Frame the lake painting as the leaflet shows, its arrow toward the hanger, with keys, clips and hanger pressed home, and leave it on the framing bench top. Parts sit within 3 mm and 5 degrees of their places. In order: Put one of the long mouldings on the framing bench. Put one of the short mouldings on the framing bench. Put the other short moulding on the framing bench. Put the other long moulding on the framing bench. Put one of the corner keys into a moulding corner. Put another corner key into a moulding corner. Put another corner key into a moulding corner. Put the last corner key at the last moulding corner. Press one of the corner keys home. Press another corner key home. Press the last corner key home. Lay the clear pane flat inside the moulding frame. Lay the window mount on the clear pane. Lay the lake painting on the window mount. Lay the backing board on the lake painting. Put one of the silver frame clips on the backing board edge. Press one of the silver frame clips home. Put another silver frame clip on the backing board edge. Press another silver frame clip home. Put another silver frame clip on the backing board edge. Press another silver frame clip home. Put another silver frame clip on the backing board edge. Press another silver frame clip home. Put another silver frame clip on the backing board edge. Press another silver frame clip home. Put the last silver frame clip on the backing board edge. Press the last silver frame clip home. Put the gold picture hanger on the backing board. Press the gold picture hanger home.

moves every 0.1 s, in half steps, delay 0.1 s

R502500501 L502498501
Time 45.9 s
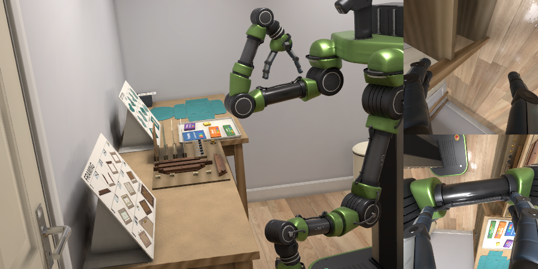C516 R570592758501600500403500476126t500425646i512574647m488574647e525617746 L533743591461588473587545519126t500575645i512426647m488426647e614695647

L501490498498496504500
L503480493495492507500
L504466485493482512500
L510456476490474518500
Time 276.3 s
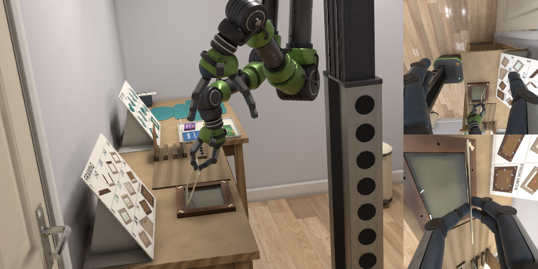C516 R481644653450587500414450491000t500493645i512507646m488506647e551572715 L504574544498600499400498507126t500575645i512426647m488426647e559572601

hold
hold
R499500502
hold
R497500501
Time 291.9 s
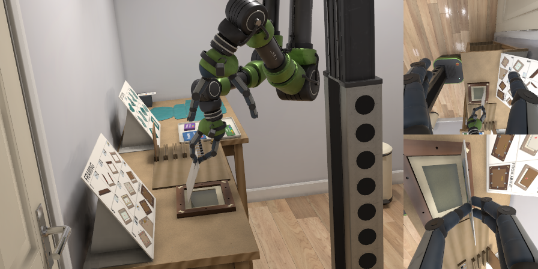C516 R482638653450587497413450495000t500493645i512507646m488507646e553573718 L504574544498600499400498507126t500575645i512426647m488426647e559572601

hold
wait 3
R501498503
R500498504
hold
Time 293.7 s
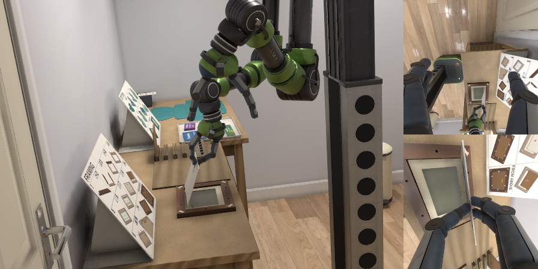C516 R480639654450587494413450496000t500493645i512506646m488507646e553573718 L504574544498600499400498507126t500575645i512426647m488426647e559572601

R499508502
R501508503
R501506503
R500506504
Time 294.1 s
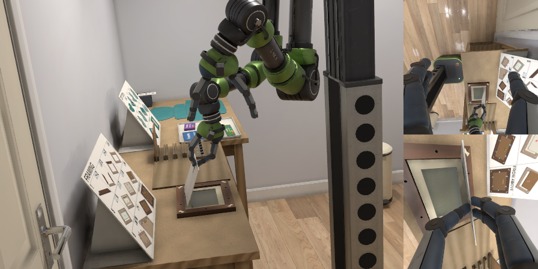C516 R480640654450587492413450496000t500493645i512506646m488507646e553573718 L504574544498600499400498507126t500575645i512426647m488426647e559572601

hold
R499504506
R500502504502502501500
R499502502
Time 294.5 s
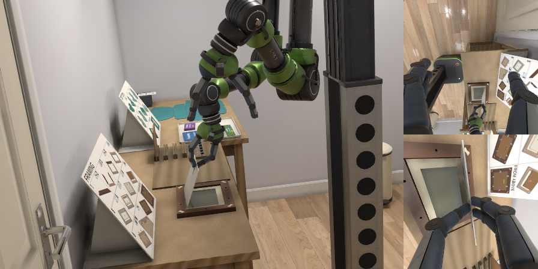C516 R480641654450586492414450496000t500493645i512506646m488507646e553573718 L504574544498600499400498507126t500575645i512426647m488426647e559572601

R501502498504502500500
R499502497
R500504496504502500500
R499504497
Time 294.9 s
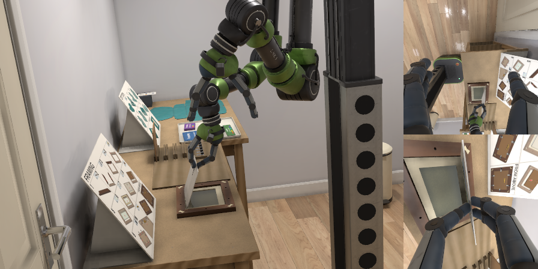C516 R479642654450587495413450495000t500493645i512506646m488507646e552572717 L504574544498600499400498507126t500575645i512426647m488426647e559572601

R499504497
hold
hold
R502498501
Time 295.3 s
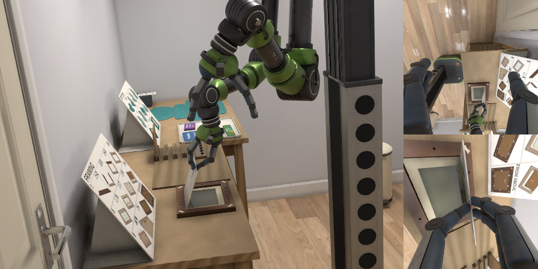C516 R479643653450587496413450495000t500493645i512506646m488507646e551572716 L504574544498600499400498507126t500575645i512426647m488426647e559572601

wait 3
R501500503
hold
R499502502
hold
hold
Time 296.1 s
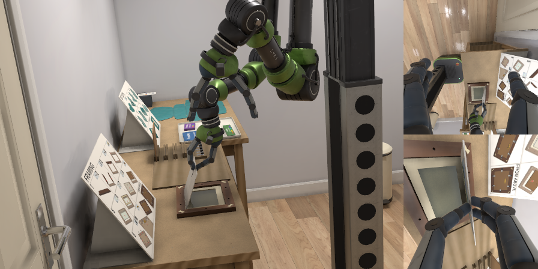C516 R479643653450587496413450495000t500493645i512506646m488507646e551572716 L504574544498600499400498507126t500575645i512426647m488426647e559572601

hold
R507502503t500507497i500493496m500494497
R512506503502500501500t500502499i500498499m500498499
R520510504t500499500i500501500m500501500
R524514504t500498500i500502500m500502500
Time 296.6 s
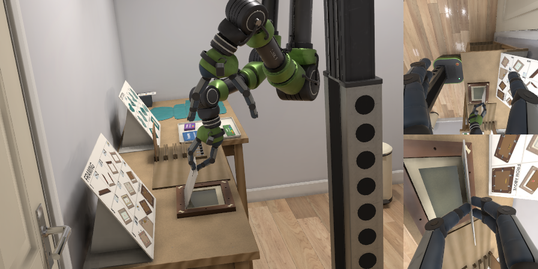C516 R480644653450587496413450495000t500492645i512508647m488508646e552572716 L504574544498600499400498507126t500575645i512426647m488426647e559572601

R526520505501500498500t500497500i500503500m500503500
R524522504501500494500t500496500i500504500m500504500
R523522503500500489500t500487500i500511500m500512500
R521522502501500487500t500481500i500519500m500519500
